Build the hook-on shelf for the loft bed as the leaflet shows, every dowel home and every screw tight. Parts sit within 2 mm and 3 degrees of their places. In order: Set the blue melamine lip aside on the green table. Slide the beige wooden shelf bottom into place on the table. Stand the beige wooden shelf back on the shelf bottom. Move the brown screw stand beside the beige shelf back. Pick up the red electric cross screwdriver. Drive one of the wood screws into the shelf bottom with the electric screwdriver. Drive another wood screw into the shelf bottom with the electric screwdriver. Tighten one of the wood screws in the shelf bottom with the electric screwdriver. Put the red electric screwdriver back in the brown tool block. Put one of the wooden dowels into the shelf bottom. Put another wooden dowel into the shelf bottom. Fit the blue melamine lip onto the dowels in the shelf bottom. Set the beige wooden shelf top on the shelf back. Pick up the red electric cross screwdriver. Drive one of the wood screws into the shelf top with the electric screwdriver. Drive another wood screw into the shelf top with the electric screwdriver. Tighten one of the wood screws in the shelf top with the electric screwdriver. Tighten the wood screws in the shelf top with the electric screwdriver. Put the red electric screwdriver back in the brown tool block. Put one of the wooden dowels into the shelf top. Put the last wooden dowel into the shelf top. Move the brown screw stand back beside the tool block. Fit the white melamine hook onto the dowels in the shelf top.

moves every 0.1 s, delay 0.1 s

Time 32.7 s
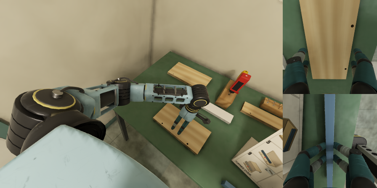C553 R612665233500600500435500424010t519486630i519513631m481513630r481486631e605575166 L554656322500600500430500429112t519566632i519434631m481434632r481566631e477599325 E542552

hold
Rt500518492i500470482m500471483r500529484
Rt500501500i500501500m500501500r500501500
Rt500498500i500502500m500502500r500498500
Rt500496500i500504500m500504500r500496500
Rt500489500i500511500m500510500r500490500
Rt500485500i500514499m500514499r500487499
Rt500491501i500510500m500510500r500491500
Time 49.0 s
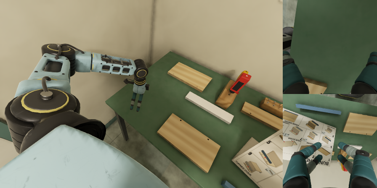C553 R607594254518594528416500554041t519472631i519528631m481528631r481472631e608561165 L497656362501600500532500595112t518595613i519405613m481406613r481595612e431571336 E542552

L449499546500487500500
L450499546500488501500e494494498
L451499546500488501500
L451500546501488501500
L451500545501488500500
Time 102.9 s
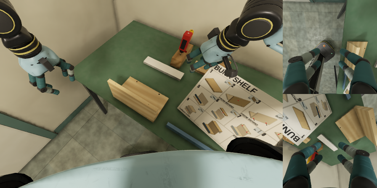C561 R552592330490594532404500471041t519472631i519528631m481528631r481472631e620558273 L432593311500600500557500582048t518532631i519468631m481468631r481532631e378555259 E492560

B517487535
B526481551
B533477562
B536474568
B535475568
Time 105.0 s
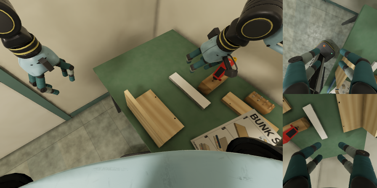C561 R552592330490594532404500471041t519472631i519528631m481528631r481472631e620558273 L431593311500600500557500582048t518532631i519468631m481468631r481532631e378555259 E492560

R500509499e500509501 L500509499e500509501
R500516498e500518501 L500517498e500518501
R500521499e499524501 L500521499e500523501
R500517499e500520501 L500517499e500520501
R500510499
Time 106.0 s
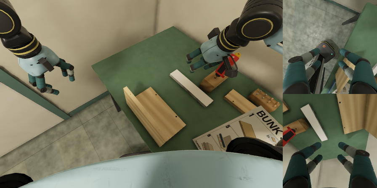C561 R552592330490594533404500471041t519472631i519528631m481528631r481472631e620558273 L432593311500600500557500582048t518532631i519468631m481468631r481532631e378556259 E492560

E489498
E466492
E432484
E397476
E370470
E354466
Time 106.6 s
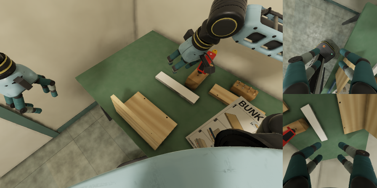C558 R530593338484594530413500451041t519472631i519528631m481528631r481472631e609559297 L417594295500600500538500592048t518532631i519468631m481468631r481532631e376556232 E480557

E353465
E365468
E390474
E425483
hold
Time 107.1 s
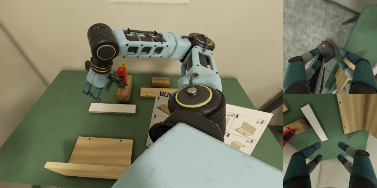C548 R449596329468594510470500405041t519472631i519528631m481528631r481472631e535562353 L397597219500600500464500593048t518532631i519468631m481468631r481532631e410560146 E436547

hold
hold
hold
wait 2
R501499501500501500500m500501500r500499500
R505499508499504500500
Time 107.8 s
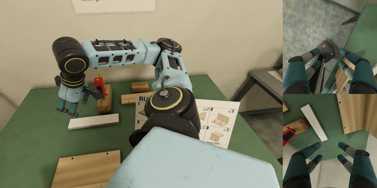C546 R440596323467594507480500402041t519472631i519528631m481528631r481472631e523563356 L398597209500600500455500589048t518532631i519468631m481468631r481532631e419560137 E430546

R510500518497509500500t500498500i500502500m500502500r500498500
R517501530495514499500
R522501539493519499500t500497500i500503500m500503500r500497500
R525502543493521499500
R525503544492523499500t500497500i500503500m500503500r500497500
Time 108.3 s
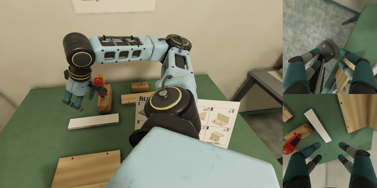C546 R444597331469595507467496406044t519470631i519530631m481530631r481470631e532559355 L398597209500600500455500589048t518532631i519468631m481468631r481532631e419560137 E430546

R525504544493523499500t500498500
R524505543493523498500t500498500i500503500m500503500r500497500
R523506542493523498500t500498500
R522506541493523498500t500497500i500503500m500503500r500497500
R522506540494523498500t500498500
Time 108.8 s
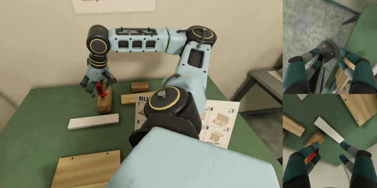C546 R455599352473596505435486425051t519466631i519534631m481534631r481466631e547550348 L398597209500600500455500589048t518532631i519468631m481468631r481532631e418560137 E430546

R522506539494523498500t500498500i500503500m500503500r500497500
R522507539494523498500
R521508538494523498500t500497500i500503500m500503500r500497500
R521509537495523498500
R520510535495523498500t500497500i500503500m500503500r500497500
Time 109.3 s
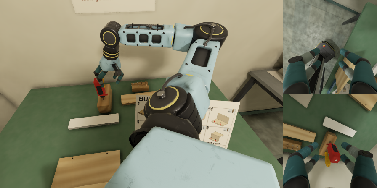C546 R463602367476597504416482449057t519463631i519537631m481537631r481463631e550547346 L398597209500600500455500589048t518532631i519468631m481468631r481532631e418560137 E430546

R519510533495524498500
R518510532495524498500t500497500i500503500m500503500r500497500
R518511531496524498500t500498500
R518512530496523498500t500497500i500503500m500503500r500497500
R518512529496523498500
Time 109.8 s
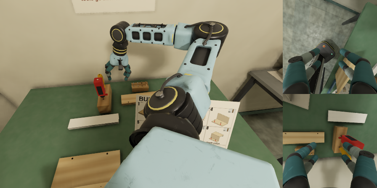C546 R471607382481598504403482486065t519459631i519540631m481540631r481460631e550547346 L398597209500600500455500589048t518532631i519468631m481468631r481532631e418560137 E430546

R518512529496523498500t500498500i500503500m500503500r500497500
R517513528496523498500
R517515526497524498500t500498500i500503500m500503500r500497500
R516515525497524498500i500502500
R516515524497524498500t500498500i500502500m500502500r500498500
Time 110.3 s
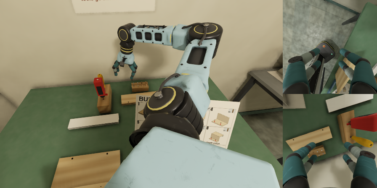C546 R478612394485599503403484517070t519457631i519543631m481543631r481457631e548548347 L398597209500600500455500589048t518532631i519468631m481468631r481532631e418560137 E430546

R516516524497523498500
R517517523497523497500m500501500
R516519522497523497500t500499500i500501500r500499500
R516520521498524497500
R515520519498524498500
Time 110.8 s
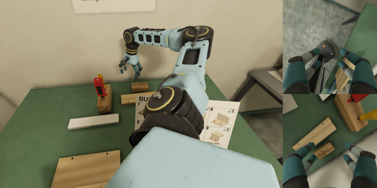C546 R484619404489599502414490549074t519455631i519545631m481545631r481455631e544551350 L398597209500600500455500589048t518532631i519468631m481468631r481532631e418560137 E430546

R514519518498524498500i500501500m500501500r500499500
R513519516498524498500
R513520516499524497500
R513521515499524497500
R513522513499523497500
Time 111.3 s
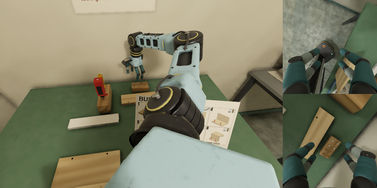C546 R490628412493600501436495577075t519454631i519546631m481546631r481454631e540556352 L398597209500600500455500589048t518532631i519468631m481468631r481532631e418560137 E430546

R512523512499523497500
R512523512499523497500
R510524512499524497500
R510523511500523497500
R508520508500520497500
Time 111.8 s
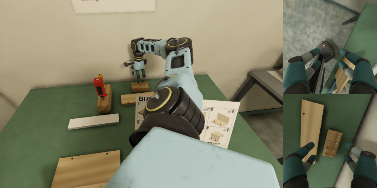C546 R495638418497600500465499594075t519454631i519546631m481546631r481454631e533562354 L398597209500600500455500589048t518532631i519468631m481468631r481532631e418560137 E430546

R507516506500516498500
R505509503500510499500
hold
hold
hold
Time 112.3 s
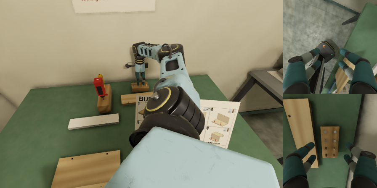C547 R498645421500600499486501599075t519454631i519546631m481546631r481454631e529567355 L398597209500600500455500589048t518532631i519468631m481468631r481532631e419560137 E430546

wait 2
R500506499
R500512499501501500500
R500520499
R500524499
R500525498
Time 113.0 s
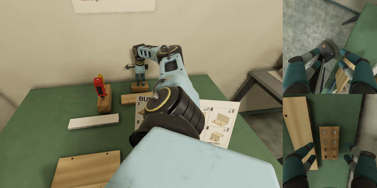C546 R498648422500600500487500599075t519454631i519546631m481546631r481454631e527569355 L398597209500600500455500589048t518532631i519468631m481468631r481532631e418560137 E430546

R500524498
R501520498
R501518499
R501514498
R500510499
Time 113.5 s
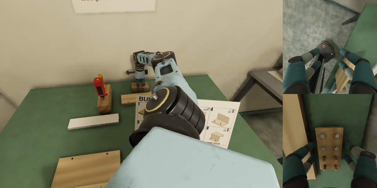C546 R498658421500600500487500599075t519454631i519546631m481546631r481454631e523575354 L398597209500600500455500589048t518532631i519468631m481468631r481532631e419560137 E430546

R500505499
R500502499
hold
hold
hold
Rt500504500i500496500m500495500r500505500
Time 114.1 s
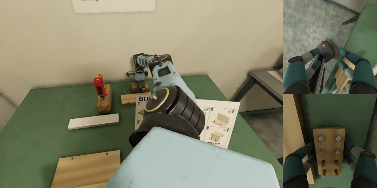C546 R497661421500600500487500599075t519454631i519546631m481546631r481454631e521577354 L398597209500600500455500589048t518532631i519468631m481468631r481532631e418560137 E430546

hold
Rt500504500i500495500m500495500r500505500
Rt500504500i500495500m500495500r500505500
Rt500504500i500495500m500495500r500505500
Rt500504500i500495500m500495500r500505500
Rt500505500i500495500m500495500r500505500
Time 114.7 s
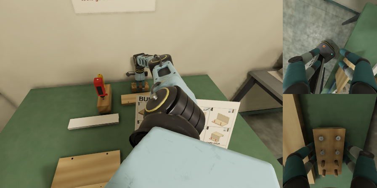C546 R497661421500600500487500599063t519461631i519540631m481539631r481461631e521577354 L398597209500600500455500589048t518532631i519468631m481468631r481532631e418560137 E430546

Rt500505500i500495500m500495500r500505500
Rt500499500i500495500m500499500r500499500
Rt500505499i500492499m500492499r500508499
Rt500515497i500478495m500477495r500523495
Rt500524494i500466489m500465489r500536489
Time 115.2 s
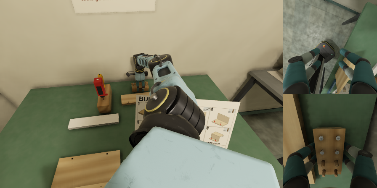C547 R498661421500600500487500599056t519463631i519535631m481536631r481463631e521577354 L398597209500600500455500589048t518532631i519468631m481468631r481532631e418560137 E430546

Rt500525494i500463488m500463488r500538488
Rr500537488
hold
hold
hold
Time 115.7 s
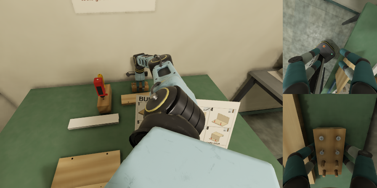C547 R498661421500600500487500599053t519465631i519535631m481535631r481465631e521577354 L398597209500600500455500589048t518532631i519468631m481468631r481532631e419560137 E430546

R501497498
hold
hold
hold
R500497498
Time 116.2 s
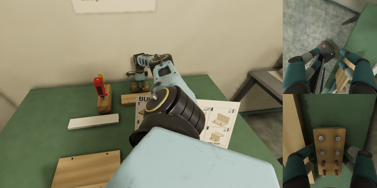C547 R498661421500600500487500599053t519465631i519535631m481535631r481465631e521576354 L398597209500600499455500589048t518532631i519468631m481468631r481532631e418560137 E430546

R500495498
R500493498
R501492498
R501492498
R501492498
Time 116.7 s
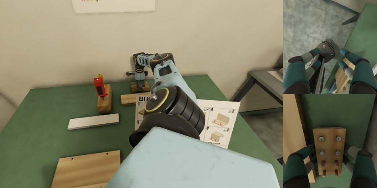C547 R497660421500600500487500599053t519465631i519535631m481535631r481465631e522575354 L398597209500600499455500589048t518532631i519468631m481468631r481532631e419560137 E430546

R501493498
hold
R501497499
hold
hold
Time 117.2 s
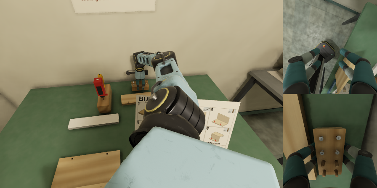C547 R498658421500600500487500599053t519465631i519535631m481535631r481465631e524574354 L398597209500600500455500589048t518532631i519468631m481468631r481532631e419560137 E430546

hold
R500491498t500530491i500455481m500455481r500545482
R500483498t500531490i500453479m500453479r500547480
R499471496t500532490r500547479
R498461494499500500500m500452479
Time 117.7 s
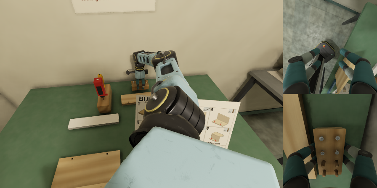C547 R498656421500600500487500599053t519465630i519535631m481535631r481466631e525573354 L398597209500600499455500589048t518532631i519468631m481468631r481532631e419560137 E430546

R495451488497499501500
R491445483495498502500
R486444475493498502500
R482444470492498502500
R478445465491497503500
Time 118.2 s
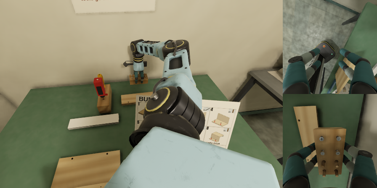C547 R494638416499600497486503599053t519466630i519535631m481535631r481466631e533562354 L398597209500600499455500589048t518532631i519468631m481468631r481532631e418560137 E430546

R476446463491497503500
R475448459491497503500
R475451456492497503500e509494498
R474454452492497502500
R472456450493497502500
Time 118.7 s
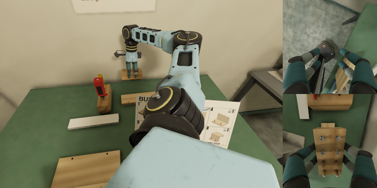C547 R484616401495599485482514597053t519466630i519535631m481535631r481466631e539555352 L398597209500600499455500589048t518532631i519468631m481468631r481532631e418560137 E430546

R471459449493497502500
R470462448494497503500
R469465446494497503500
R469467444495497502500
R469469442496497502500
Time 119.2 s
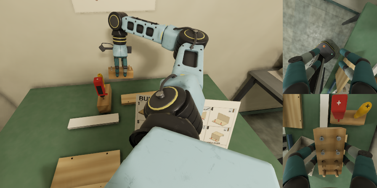C546 R472599380493597478477520595053t519466630i519535631m481535631r481466631e541553351 L398596209500600499455500589048t518532631i519468631m481468631r481532631e418560137 E430546

R470472441497497502500
R470476440497497502500
R470479439497497502500
R469483438498497501500e472510508
R468485437499497501500
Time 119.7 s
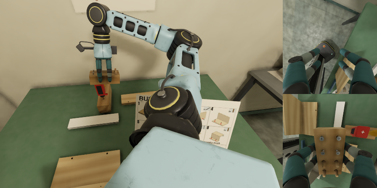C546 R458588354492596474472523593053t519466630i519535631m481535631r481466631e533557354 L398597209500600499455500589048t518532631i519468631m481468631r481532631e418560137 E430546

R468488437500496501500e461511507 Le499498500
R469492437501496501500
R468495436502496501500
R468497435503496501500
R468501434504496500500e438511495
